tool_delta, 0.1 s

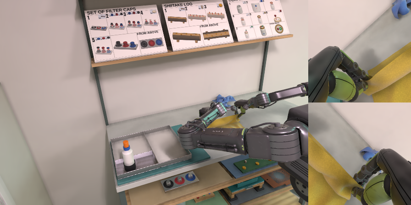R 480 632 1120, -7 96 29, -46 -29 84, 0, tips 13 32 123, 23 45 124, 6 45 125, -10 43 56, -22 42 51. L 274 631 1067, -8 95 29, 17 30 -94, 0, tips 16 -37 124, 24 -48 125, 6 -42 122, -10 -43 56, -22 -42 51. Base. Camera 699, -4 41 91, 100 9 0

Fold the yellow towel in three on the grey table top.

R493525485500500500500t505530488i495486493m498486491r500500500l500500500 L499476486500500500500t503468484i494517492m498510492r500500500l500500501 B500500500
